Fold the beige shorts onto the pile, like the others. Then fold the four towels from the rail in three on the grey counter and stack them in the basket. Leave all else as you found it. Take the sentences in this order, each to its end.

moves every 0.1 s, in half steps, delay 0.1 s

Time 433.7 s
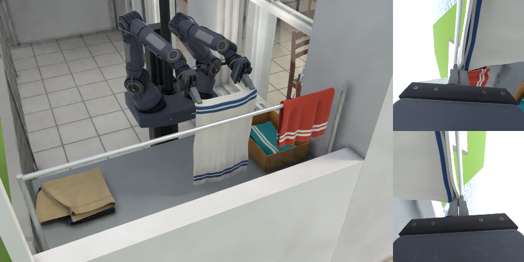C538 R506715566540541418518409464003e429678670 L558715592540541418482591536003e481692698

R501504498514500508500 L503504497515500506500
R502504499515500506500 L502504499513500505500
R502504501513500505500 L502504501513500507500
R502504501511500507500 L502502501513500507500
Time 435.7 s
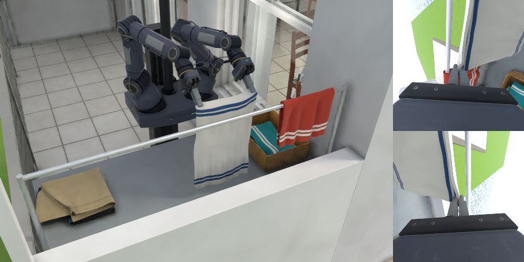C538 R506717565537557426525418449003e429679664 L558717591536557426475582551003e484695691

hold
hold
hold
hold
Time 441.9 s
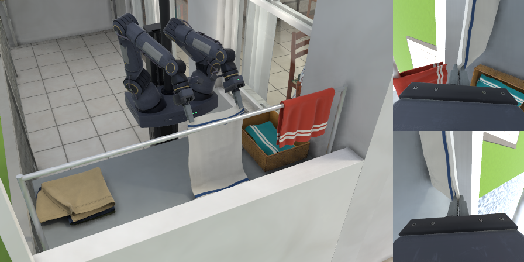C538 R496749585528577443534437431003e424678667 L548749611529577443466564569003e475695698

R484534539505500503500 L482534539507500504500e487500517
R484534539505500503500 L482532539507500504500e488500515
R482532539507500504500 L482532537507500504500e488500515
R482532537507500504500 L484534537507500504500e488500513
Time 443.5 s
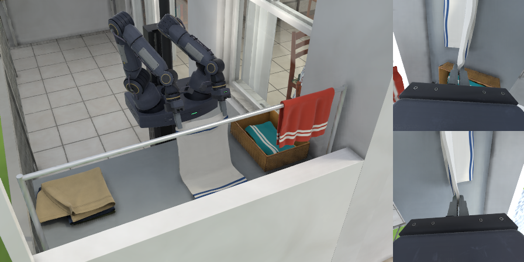C538 R482780615519590462540457419003e419678670 L534780641519590462460543581003e467696709

R483532533509500504500 L485532533509500504500e496502501
R486530531509500504500 L485532533509500504500e498500501
R487532534509500504500 L485532533509500504500e498500499
R487530534509500504500 L486530531509500506500e499502498
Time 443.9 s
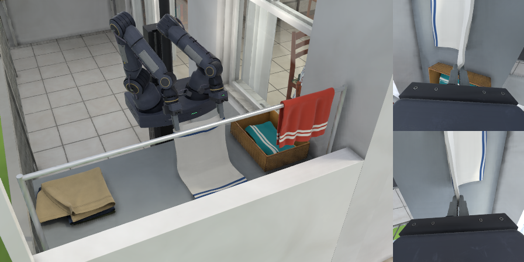C538 R478787622516593468542464417003e421678669 L530787647517593468459536584003e467696709

R486530531509500504500 L486530531509500506500
R486528529509500504500 L486528529509500504500
R486528529509500504500 L486528529509500504500
R486528529509500504500 L488528530509500504500
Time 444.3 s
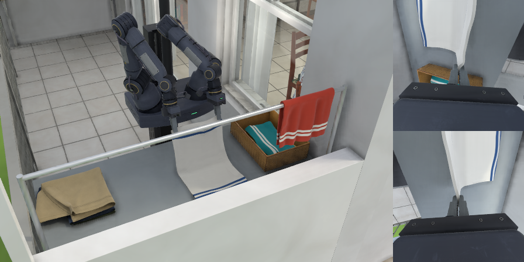C538 R475794628513596474543471414003e423678668 L527794653513596474457529586003e466697709

R489526528509500504500 L489526528509500504500
R489524526507500504500 L489524526507500504500
R489522526507500504500 L490524524507500504500e496506491
R490522524507500504500 L490522524507500504500e494506490
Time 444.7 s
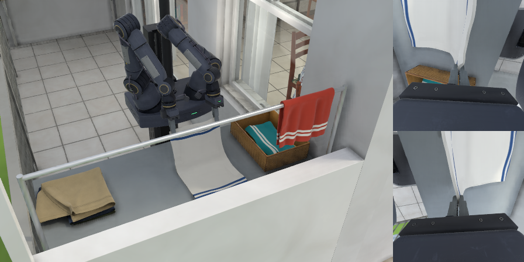C538 R473800633510597480543477413003e426679666 L525800658510597479457523587003e467697707

R490522522507500504500 L490522524507500504500
R490520522507500504500 L490520522507500504500
R491518520507500504500 L491518520507500504500
R495510513 L495510513
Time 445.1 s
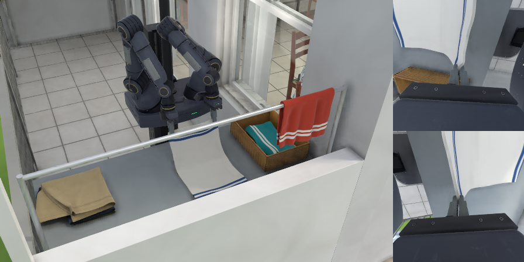C538 R471804637507599485544483412003e430679664 L523804663508598484456518588003e467698705

hold
hold
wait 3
B499500499
B490500499
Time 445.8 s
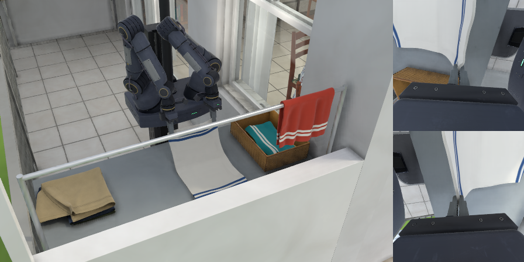C538 R470805638507599485544483412003e430680664 L522805663507599485456517588003e467698705

R499498504 B475500500
B463500500
B460500499
B468500499
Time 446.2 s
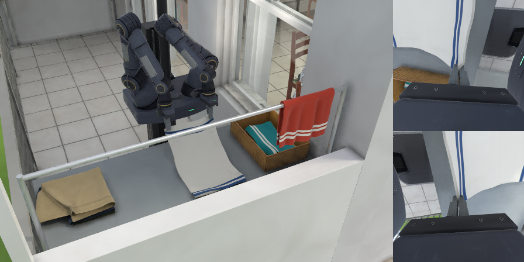C538 R464804651507599485544483412003e423679677 L516804676507598484456517588003e461698718

B484500500
hold
hold
hold
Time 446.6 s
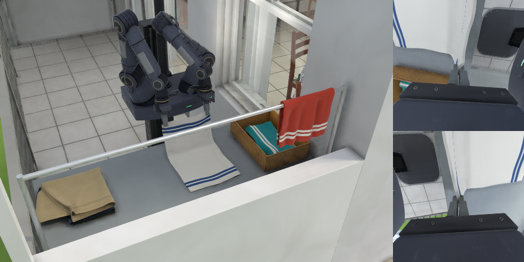C538 R462805653507599485544484412003e422680680 L515805678507599485456517588003e459698721

hold
hold
hold
hold
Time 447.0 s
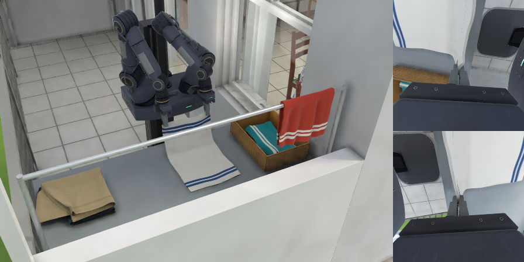C538 R462805653507599485544483412003e422680680 L514805679507599485456517588003e459698721

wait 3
R501502496503500503500 L503502497505500503500
R504504491509500504500 L504504491509500504500
R505506487513500505500 L505506487511500505500
R505506487513500505500 L505506489513500505500
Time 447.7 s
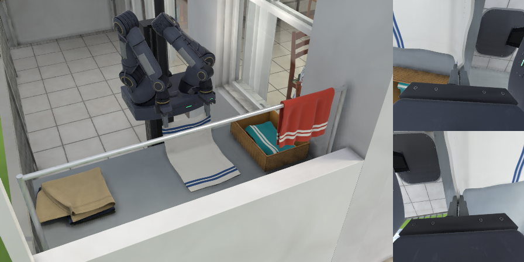C538 R463805652505599489544488411003e423681676 L515806677505599489456512589003e461699716

R506506485513500507500e503516464 L505506487513500507500
R506508485513500507500e502518459 L506508485513500507500
R506510483515500506500e503520455 L508508484515500508500
R507510481515500506500e502524453 L508510484515500508500
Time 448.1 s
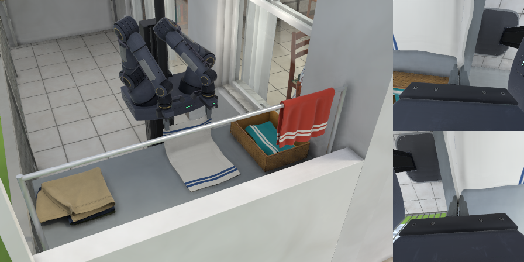C538 R464807648500600499544499410003e424685667 L516807674500600499456501590003e464702707

R509510482515500506500e502528451 L509512482515500508500
R509512480515500508500e503532449 L509512482515500506500
R508514477515500508500e503536447 L509514480515500508500
R508516477515500508500e503538449 L510514478515500508500
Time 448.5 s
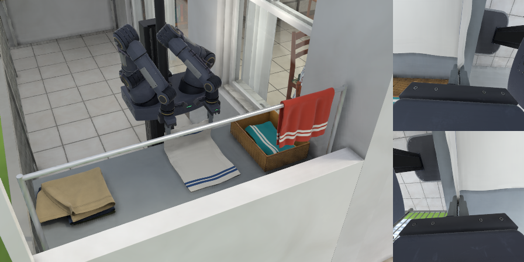C538 R466810644496599509544510411003e424690659 L518810670496599509456490589003e467706700

R510516476515500508500e505542448 L512516476515500508500
R511518474515500508500e506548446 L513518474515500508500
R511520474515500508500e505552448 L513522474515500508500
R511522474515500508500e505554450 L513522474515500508500
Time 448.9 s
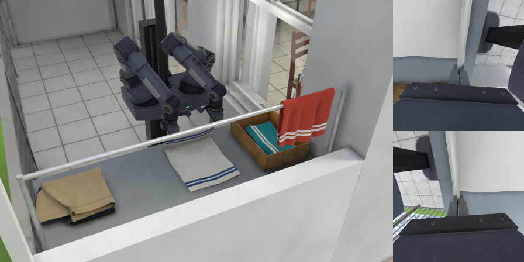C538 R468814637489597522543524413003e425701645 L521814663489597522457476587003e475714688

R511524474515500506500e504558452 L513522474515500508500
R511524474513500505500e506560454 L513524474513500505500
R511524474513500507500e505562456 L513526474513500505500
R510524476511500507500e508560461 L510524476511500507500
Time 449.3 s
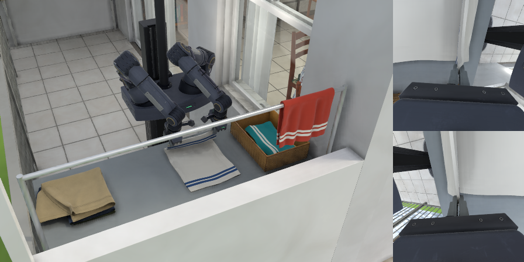C538 R471819631485594532542535416003e426714635 L523819657485594532459465584003e482723679

R510524478511500507500e512556468 L512524478511500507500
R509524480511500505500 L511524480509500504500
R509524480509500504500e514552477 L509524480509500504500
R507524479507500504500e510554478 L509522482509500504500
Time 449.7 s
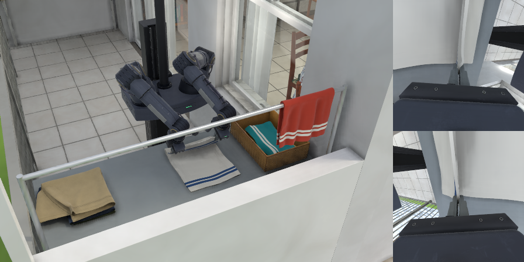C538 R473825626481590540540544420003e429725629 L526825652481590539460456581003e489731673

R507522481507500504500e513548483 L509522482507500504500
R508522484507500504500e518544486 L508522484505500503500
R508522485505500503500 L508520485505500503500
R507522487505500503500 L507522487505500503500
